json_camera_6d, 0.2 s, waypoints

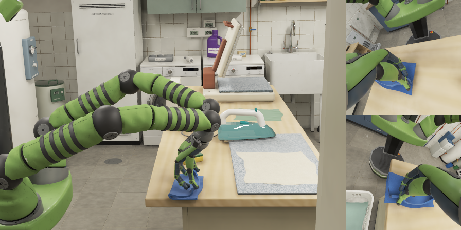R 67 252 1796, 19 97 18, -87 8 48, 21, tips 15 24 147, 23 60 143, 6 59 144. L 79 214 1944, 18 93 32, 87 -30 39, 22, tips 15 -23 147, 23 -60 144, 6 -60 143. Camera 1621, -3 -97 -25
{"right": {"position": [0.067, 0.252, 1.796], "rotation": [-0.448, 0.245, -0.860, -0.875, 0.079, 0.478], "gripper": 0.021, "thumb": [0.015, 0.024, 0.147], "index": [0.023, 0.060, 0.143], "middle": [0.006, 0.059, 0.144]}, "left": {"position": [0.079, 0.214, 1.944], "rotation": [-0.462, -0.211, 0.862, 0.869, -0.301, 0.392], "gripper": 0.022, "thumb": [0.015, -0.023, 0.147], "index": [0.023, -0.060, 0.144], "middle": [0.006, -0.060, 0.143]}}

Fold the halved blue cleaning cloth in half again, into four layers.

{"right": {"position": [0.082, 0.237, 1.789], "rotation": [-0.478, 0.241, -0.844, -0.859, 0.070, 0.507], "gripper": 0.028, "thumb": [0.015, 0.017, 0.147], "index": [0.023, 0.064, 0.144], "middle": [0.006, 0.064, 0.144]}, "left": {"position": [0.094, 0.201, 1.936], "rotation": [-0.496, -0.201, 0.845, 0.851, -0.305, 0.427], "gripper": 0.028, "thumb": [0.015, -0.018, 0.147], "index": [0.023, -0.064, 0.144], "middle": [0.006, -0.064, 0.143]}}
